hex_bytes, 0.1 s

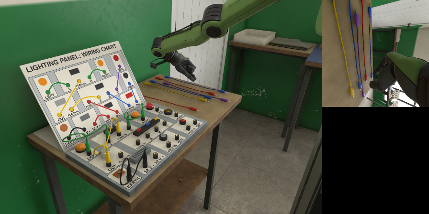R 154 424 1093, 68 65 -34, 32 16 93, 11, tips 15 28 124, 15 65 125, 6 43 74, -10 40 66. Camera 1332, 0 47 88, 100 -1 0

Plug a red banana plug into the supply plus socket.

79D7A185B8957C789CE1D800800800800800800800800800800800800
